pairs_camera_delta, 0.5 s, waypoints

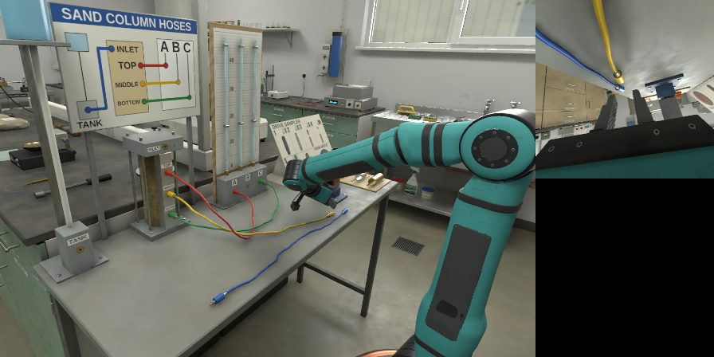R 223 91 1173, 58 45 68, -62 -30 73, 29. Base. Camera 1371, 4 -93 -36

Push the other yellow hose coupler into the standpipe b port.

position x=+2 y=+39 z=+15 rotation rx=+0.0 ry=-0.5 rz=-0.2 | base forward=+0 left=+0 turn_left=+0.0
